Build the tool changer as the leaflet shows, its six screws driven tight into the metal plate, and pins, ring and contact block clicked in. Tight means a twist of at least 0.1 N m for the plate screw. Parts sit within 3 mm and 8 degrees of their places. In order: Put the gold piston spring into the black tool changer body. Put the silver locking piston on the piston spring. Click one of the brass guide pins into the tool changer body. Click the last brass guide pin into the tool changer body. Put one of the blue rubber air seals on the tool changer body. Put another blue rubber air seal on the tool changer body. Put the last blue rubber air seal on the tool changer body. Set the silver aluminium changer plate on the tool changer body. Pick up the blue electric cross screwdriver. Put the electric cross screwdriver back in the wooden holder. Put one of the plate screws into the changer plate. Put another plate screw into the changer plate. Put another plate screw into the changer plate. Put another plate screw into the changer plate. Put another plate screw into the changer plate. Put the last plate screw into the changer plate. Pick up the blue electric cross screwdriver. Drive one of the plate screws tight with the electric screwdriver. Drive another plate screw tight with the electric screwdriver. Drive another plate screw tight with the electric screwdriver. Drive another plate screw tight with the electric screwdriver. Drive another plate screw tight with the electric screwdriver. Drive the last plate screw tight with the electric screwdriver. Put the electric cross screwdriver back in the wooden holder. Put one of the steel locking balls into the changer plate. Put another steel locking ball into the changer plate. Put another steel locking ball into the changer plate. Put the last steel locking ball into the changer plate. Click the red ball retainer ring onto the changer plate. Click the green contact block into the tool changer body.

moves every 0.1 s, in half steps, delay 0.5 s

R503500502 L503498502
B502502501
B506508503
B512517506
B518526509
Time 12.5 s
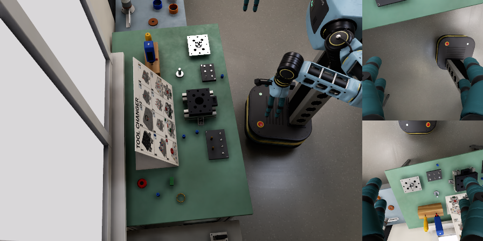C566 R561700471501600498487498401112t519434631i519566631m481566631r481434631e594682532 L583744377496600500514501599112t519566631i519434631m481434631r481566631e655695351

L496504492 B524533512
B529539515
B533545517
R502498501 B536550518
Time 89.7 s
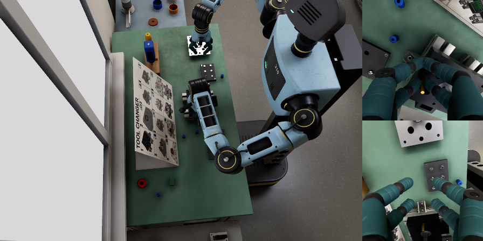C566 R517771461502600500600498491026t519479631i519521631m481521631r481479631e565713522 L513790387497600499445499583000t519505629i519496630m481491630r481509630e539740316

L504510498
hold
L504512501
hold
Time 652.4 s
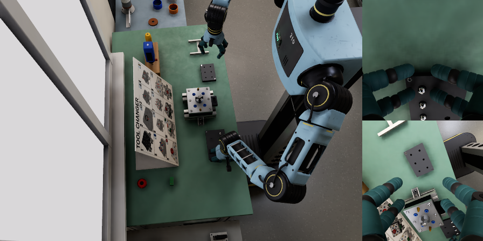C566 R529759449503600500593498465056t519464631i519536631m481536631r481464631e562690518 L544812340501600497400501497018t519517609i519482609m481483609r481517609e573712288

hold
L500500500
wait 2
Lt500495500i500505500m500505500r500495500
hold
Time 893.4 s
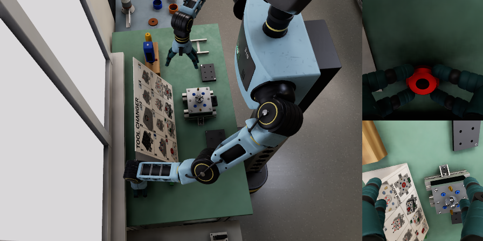C566 R495763437501599487599497486112t519434631i519566631m481566631r481434631e539694507 L453812313504600500502500400019t519518608i519482608m481482608r481518608e519721306

L510456487t500496498i500506496m500507496r500494496
L514458485i500507496m500508495r500493496
L516460482t500495498r500492496
L519460482
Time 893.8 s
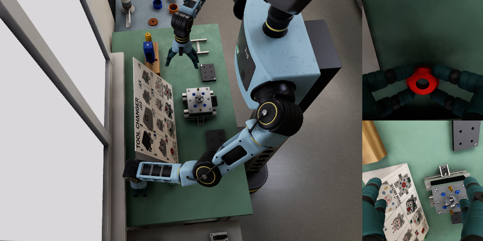C566 R495763437501599487599497486112t519434631i519566631m481566631r481434631e539694507 L453808313504600500502500400019t519518608i519482608m481482608r481518608e522722302

L520460480i500507496
L522460481
L522460481
L523464480
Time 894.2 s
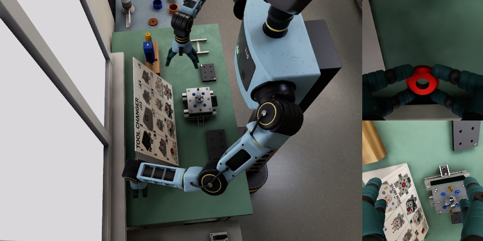C566 R495763437501599487599497486112t519434631i519566631m481566631r481434631e539694507 L454801311503600500502500400019t519518608i519483608m481483608r481518608e526721296

L522466481
L520468483
L517474488
L514478488
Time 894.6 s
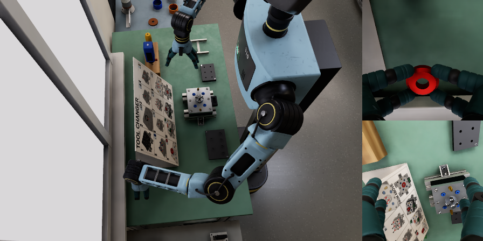C566 R495763437501599487599497486112t519434631i519566631m481566631r481434631e539694507 L457794308503600500502500400018t519517608i519483608m481483608r481517608e530720289

L507484490t500497498i500506497m500507496r500494497
L506490492t500498499i500504498m500505497r500496498
hold
hold
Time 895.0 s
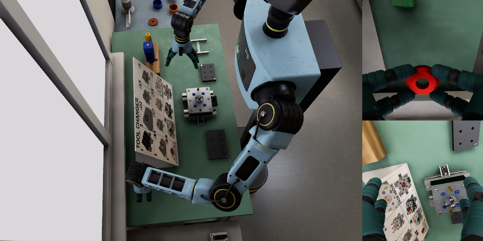C566 R495763437501599487599497486112t519434631i519566631m481566631r481434631e539694507 L461788305503600500502500400018t519517608i519483608m481483608r481517608e534718284

hold
B499500500
B492498500
B478494500
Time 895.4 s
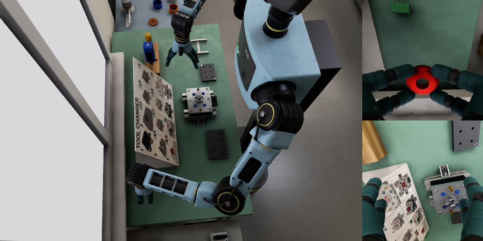C566 R495763437501599487599497486112t519434631i519566631m481566631r481434631e539694507 L462785303504600500502500400019t519517608i519483608m481483608r481518608e535717283

B463489500
B452486500
B447485499
B447486499
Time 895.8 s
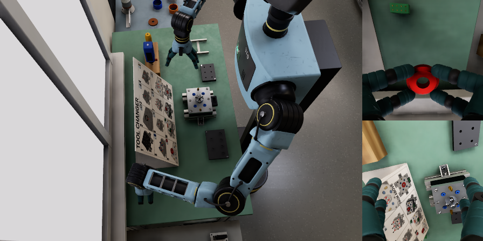C566 R496763437501599487599497486112t519434631i519566631m481566631r481434631e540694508 L462786303504600500502500400018t519517608i519483608m481483608r481518608e536717283

B454487500
B465490500
B480494500
hold
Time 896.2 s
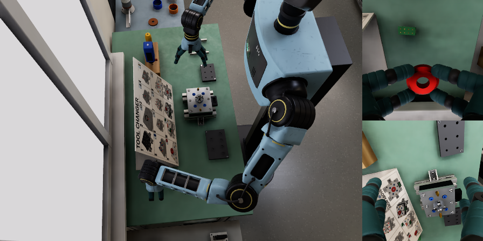C566 R512763443501599487599498486112t519434631i519566631m481566631r481434631e559693515 L479785309504600500502500400018t519517608i519483608m481483608r481518608e555717289

hold
hold
hold
hold
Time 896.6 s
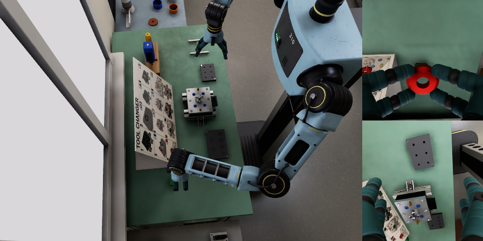C566 R531763450500599487599498486112t519434631i519566631m481566631r481434631e574694520 L497785316503600500502500400018t519517608i519483608m481483608r481518608e569718296

hold
hold
hold
hold
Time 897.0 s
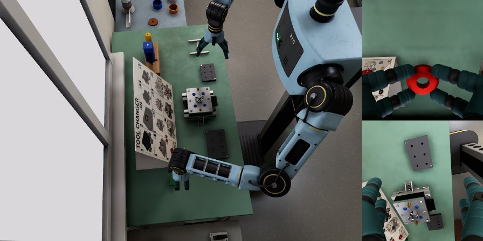C566 R529763450501599487599497486112t519434631i519566631m481566631r481434631e574694520 L496786316504600501502500400018t519517608i519483608m481483608r481518608e569717296

L502498504
L506496512
L512496524
L518496533
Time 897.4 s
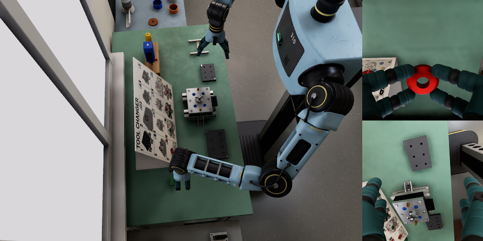C566 R531763450501599487599498486112t519434631i519566631m481566631r481434631e574694520 L497785316504600500502500400018t519517608i519483608m481483608r481518608e569717296

L522496544500502500500
L524494548500506500500
L524492551500514500500
L526490552500522500500
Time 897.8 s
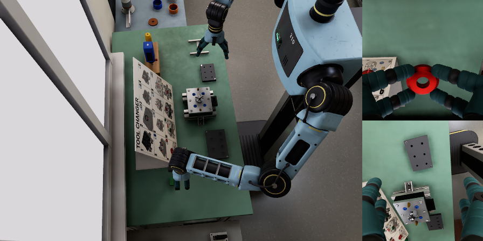C566 R530763450501599487599497486112t519434631i519566631m481566631r481434631e574694520 L497785317504600500502500400018t519517608i519483608m481483608r481518608e569718296

L524490551501530498500
L524492548501532498500
L522492547501532498500
L522492547500532500500
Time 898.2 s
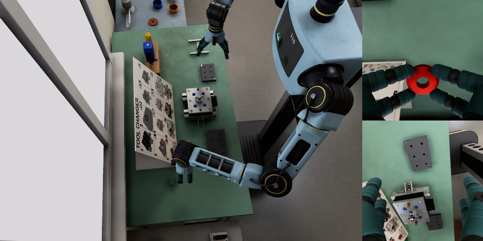C566 R530763450501599487599497486112t519434631i519566631m481566631r481434631e574694520 L500784324503600500500500400018t519517608i519483608m481483608r481518608e571719296

L522492547500532500500
L520492547502532501500r500495496
L519494552503532500500
L518496553501532498500
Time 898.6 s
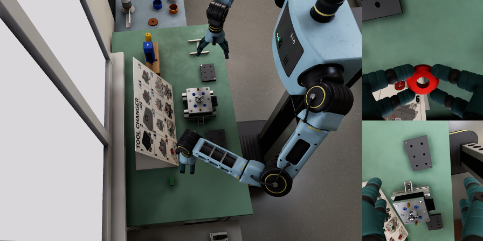C566 R530763450501599487599497486112t519434631i519566631m481566631r481434631e574694520 L505783333504600499483500401018t519517608i519483608m481483608r481518608e571720297

L516496555501532498500
L515496554500532500500
L512498554500532500500
L509498554500532500500
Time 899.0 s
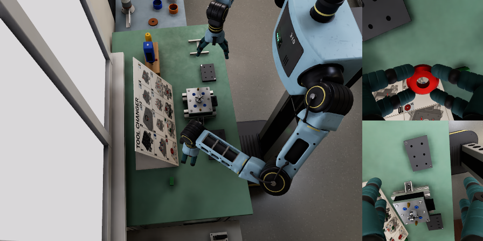C566 R530763450501599487599497486112t519434631i519566631m481566631r481434631e574694520 L508782341503600499464500407018t519517608i519483608m481483608r481518608e571720298

L508498556502532501500
L510498557502532501500
L511498556501532498500
L511498556501532498500
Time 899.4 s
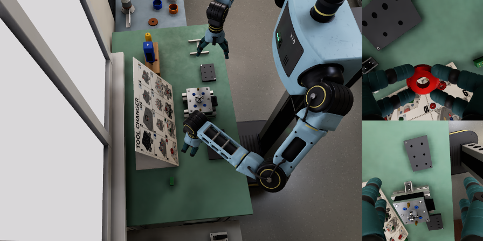C566 R530763450501599487599497486112t519434631i519566631m481566631r481434631e574694520 L511781350504600498447500415018t519517608i519483608m481483608r481518608e568721301

L508498553500532500500
L506498552502532501500
L506498552502532501500
L505496554502532501500
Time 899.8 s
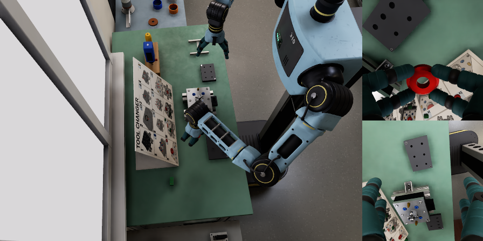C566 R530763450501599487599497486112t519434631i519566631m481566631r481434631e574694520 L513781360503600498431500427018t519517608i519483608m481483608r481518608e565723306

L508498556500532500500
L508498556500530500500
L508498556500530500500
L509500554502532501500
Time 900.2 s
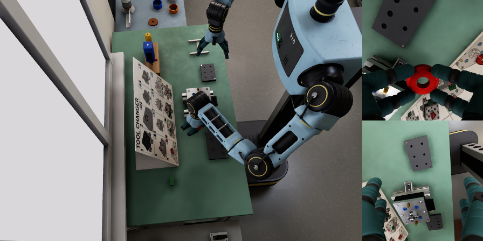C566 R530763450501599487599497486112t519434631i519566631m481566631r481434631e574694520 L514781369503600497419501442018t519517608i519483608m481483608r481518608e561723311

L508500553502532501500
L508500553502532501500
L505500554500532500500
L503502552500532500500
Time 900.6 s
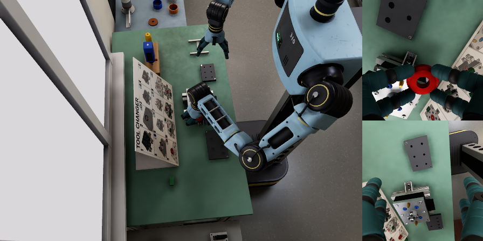C566 R530763450501599487599497486112t519434631i519566631m481566631r481434631e574694520 L515781379502600497409501458018t519517608i519483608m481483608r481518608e557724317

L505504554500526500500
L506504552502520501500t500497497i500505497m500506497
L504506548502512501500t500496497i500506496m500507496r500493496
L502506544t500495497i500507496
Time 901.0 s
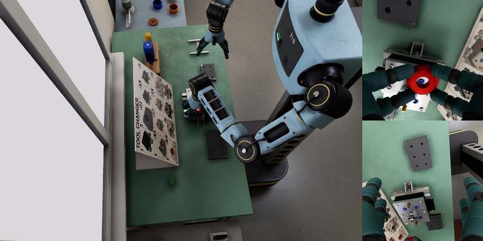C566 R530763450501599487599497486112t519434631i519566631m481566631r481434631e574694520 L516781389501600496402501479018t519517608i519483608m481483608r481518608e554723324

L502508537t500496498i500506497
L503506530t500495497i500507496
L503506520t500496498i500506497m500506497r500494497
L503504512t500497499i500504498m500505498r500496498
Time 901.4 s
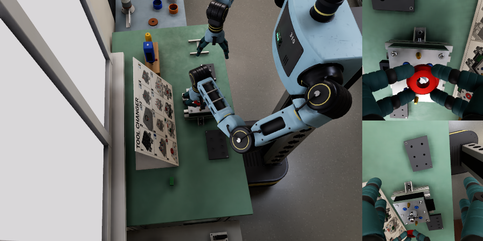C566 R530763450501599487599497486112t519434631i519566631m481566631r481434631e574694520 L516782397501600496400501492018t519517608i519483608m481483608r481518608e552723332

hold
Lt500497498
hold
hold
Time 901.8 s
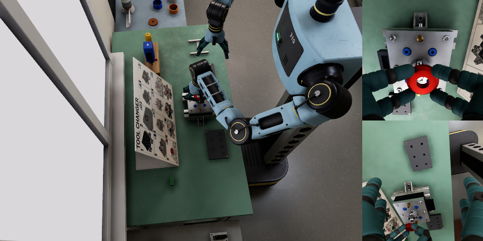C566 R530763450501599487599497486112t519434631i519566631m481566631r481434631e574694520 L516784404501600496400501493018t519517608i519483608m481483608r481518608e551723338

hold
hold
L501500496
hold
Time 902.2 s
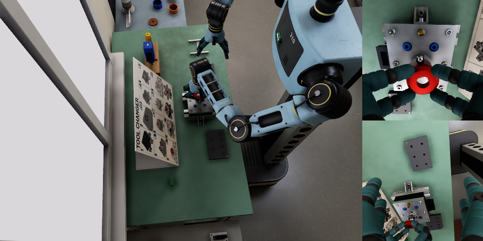C566 R530763450501599487599497486112t519434631i519566631m481566631r481434631e574694520 L516784405501600497400501493018t519517608i519483608m481483608r481518608e551723338

hold
L502498497
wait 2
L504500498497500500500
hold
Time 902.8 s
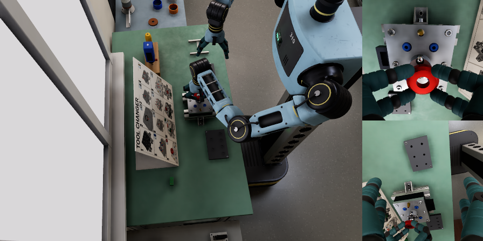C566 R530763450501599487599497486112t519434631i519566631m481566631r481434631e574694520 L516784405501600497400501493018t519517608i519483608m481483608r481518608e551723338

L506502499494500501500
L507502498493500502500
L507504498492500501500
L505506496493500502500
L505506496494502501500
L505506496
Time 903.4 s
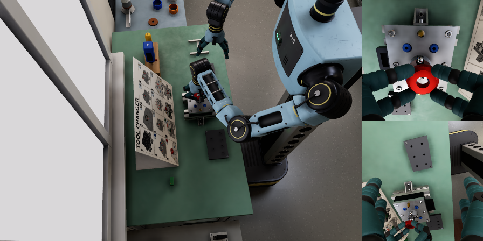C566 R530763450501599487599497486112t519434631i519566631m481566631r481434631e574694520 L516785405501600495400500493018t519517608i519483608m481483608r481518608e551723339

L504504498497500500500
L502502497
hold
hold
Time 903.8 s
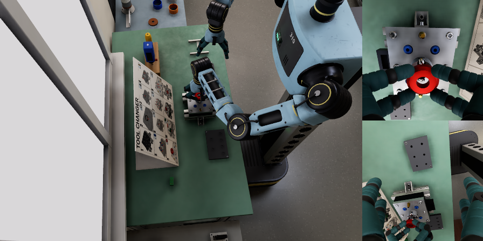C566 R530763450501599487599497486112t519434631i519566631m481566631r481434631e574694520 L517786404500600491400499493018t519517608i519483608m481483608r481518608e551722340

hold
hold
L503500500
L502500501
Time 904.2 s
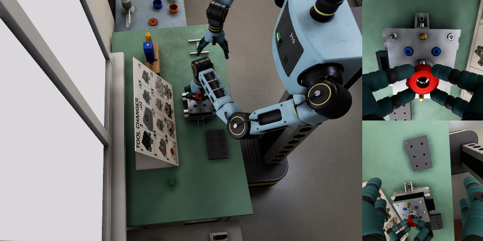C566 R530763450501599487599497486112t519434631i519566631m481566631r481434631e574694520 L517786404500599489400499494018t519517608i519483608m481483608r481518608e551722341

hold
L502502501
hold
L503504500
hold
L502502497
L502502497
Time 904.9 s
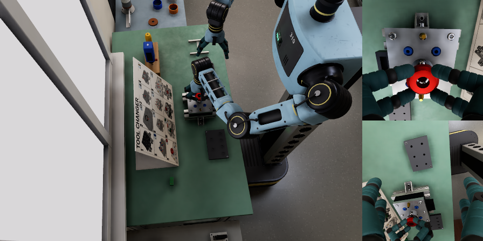C566 R530763450501599487599497486112t519434631i519566631m481566631r481434631e574694520 L517787405500599489400499494018t519517608i519483608m481483608r481518608e551722341

L502504497
L503504500
L503504500
L503504500
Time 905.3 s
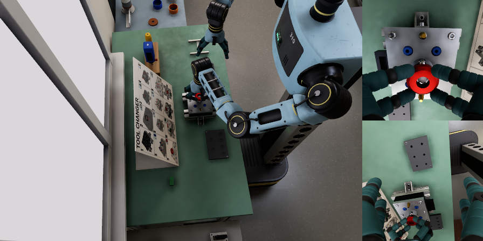C566 R530763450501599487599497486112t519434631i519566631m481566631r481434631e574694520 L517787405500599489400499494018t519517608i519483608m481483608r481518608e551722342

L503506500
hold
L502504497
L502504497
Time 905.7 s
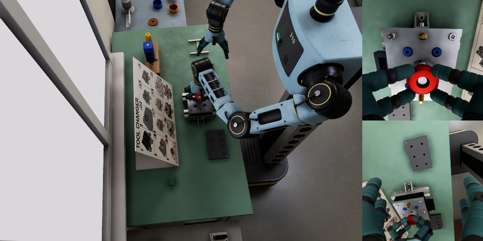C566 R530763450501599487599497486112t519434631i519566631m481566631r481434631e574694520 L517788405500599489400499494018t519517608i519483608m481483608r481518608e551723342

hold
L504506498i500506496m500506495
Lt500496498m500507495r500494498
Li500507495m500508494r500493497
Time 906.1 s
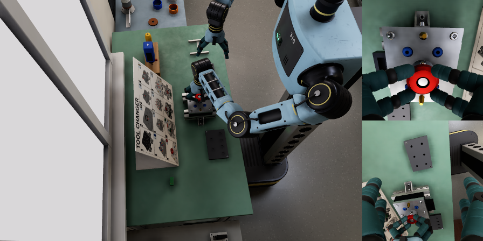C566 R530763450501599487599497486112t519434631i519566631m481566631r481434631e574694520 L517789405500599489400499494018t519517608i519483608m481483608r481518608e551723342

hold
hold
hold
L503506500
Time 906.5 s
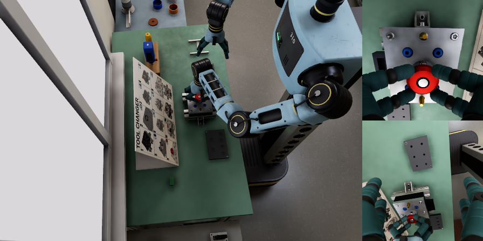C566 R530763450501599487599497486112t519434631i519566631m481566631r481434631e574694520 L518789405499599489400499494018t519518608i519483608m481483608r481518608e551723342

L501506498
L501508498
hold
L500510500
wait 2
L501510498
hold
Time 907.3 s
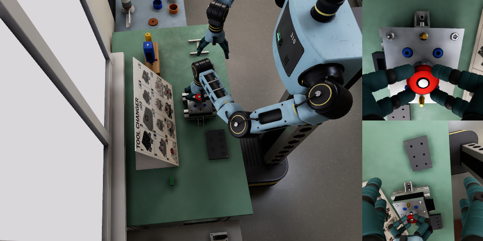C566 R530763450501599487599498486112t519434631i519566631m481566631r481434631e574694520 L517790405499599489400498494018t519517608i519483607m481483607r481518608e551723342

hold
hold
L501508498
L501506498
L503504500
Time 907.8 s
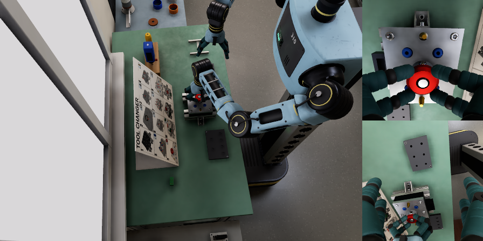C566 R530763450501599487599498486112t519434631i519566631m481566631r481434631e574694520 L517790405499599489400498494018t519517607i519483607m481483607r481517608e551723342

L503502500
L503500500
hold
L503498500
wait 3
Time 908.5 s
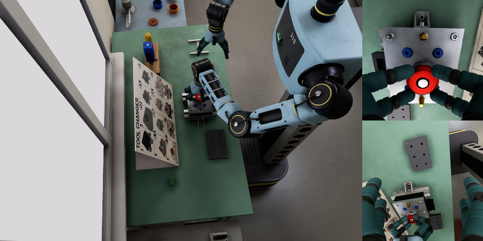C566 R530763450501599487599497486112t519434631i519566631m481566631r481434631e574694520 L517790405499599489400499494018t519517607i519483607m481483607r481517608e551723342

hold
hold
hold
L501496498
hold
L501494498
hold
hold
L501494498
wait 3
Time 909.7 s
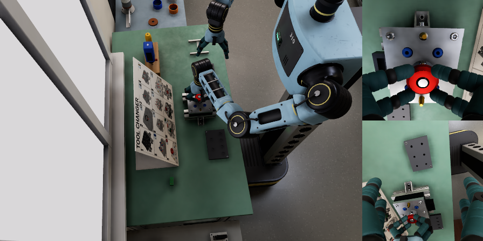C566 R530763450501599487599497486112t519434631i519566631m481566631r481434631e574694520 L517789405499599489400499494018t519517608i519483608m481482608r481517608e551723342

Lt500498499i500504497m500505497r500497498
L503496500t500500499i500500499m500500499r500500499
Lt500502500i500498500m500498500r500502500
L501498498t500505500i500495500m500495500r500505500
Lt500508501i500493501m500493502r500508501
Lt500506501
Li500496501r500504501
Lt500501501i500498501m500498501
hold
L504498498
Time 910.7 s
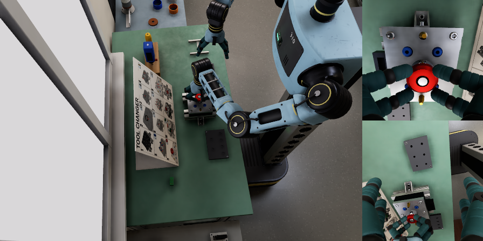C566 R530763450501599487599497486112t519434631i519566631m481566631r481434631e574694520 L517789405500599489400499494027t519522608i519479608m481479608r481521608e551723342

L502488497
L502476497
L501450488
L502432477
L503436450500494500500e500498447
L502454427500488500500
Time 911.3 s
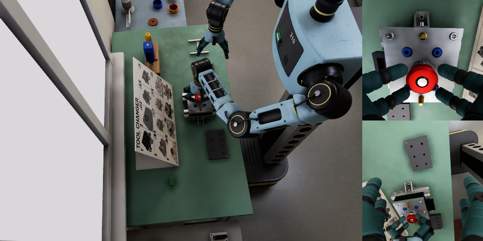C566 R530763450501599487599497486112t519434631i519566631m481566631r481434631e574694520 L517789405500599489400499494034t519525610i519475609m481475610r481525609e551723342

L504478411500476500500
L502490407502468501500
L503498410502462501500
L501500411502460501500
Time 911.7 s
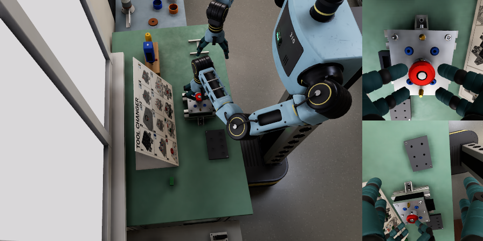C566 R530763450501599487599497486112t519434631i519566631m481566631r481434631e574694520 L517780403499599490400498494034t519525610i519475609m481475610r481525609e550721336

L503500412501458498500
L503498412501458498500
L503498410500458500500
L502498407502460501500
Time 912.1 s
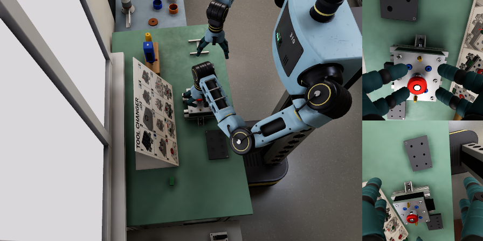C566 R530763450501599487599497486112t519434631i519566631m481566631r481434631e574694520 L517776388500600491402498479034t519525610i519475609m481475610r481525609e554723323

L502498407502460501500
L500498410502460501500
L499498412500460500500
L494498411500460500500
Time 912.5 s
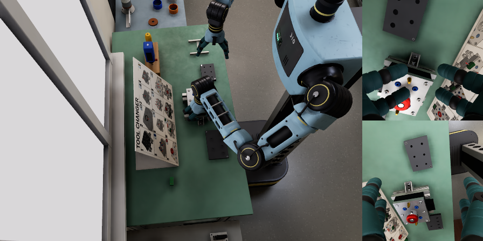C566 R530763450501599487599497486112t519434631i519566631m481566631r481434631e574694520 L517776374502600492410498455034t519525610i519475609m481475610r481525609e560722311

L490502413502460501500
L486506415502458501500
L477512418502458501500
L469516422502460501500
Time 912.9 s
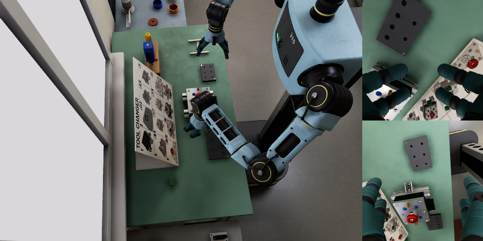C566 R530763450501599487599497486112t519434631i519566631m481566631r481434631e574694520 L517776358503600494424498435034t519525610i519475609m481475610r481525609e566720301

L461520426502460501500
L457524430502460501500
L453524430500460503500
L451524428500460503500
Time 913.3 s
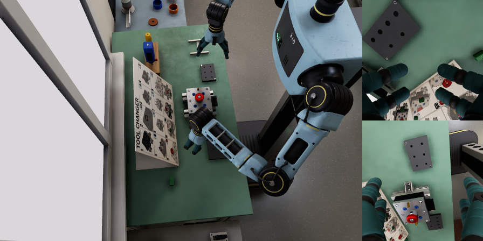C566 R530763450501599487599497486112t519434631i519566631m481566631r481434631e574694520 L515776344504600496443499418034t519525610i519475609m481475610r481525609e572717294

L454520431500462503500
L457518438500464503500
L464514445500470503500
L471510456499476502500
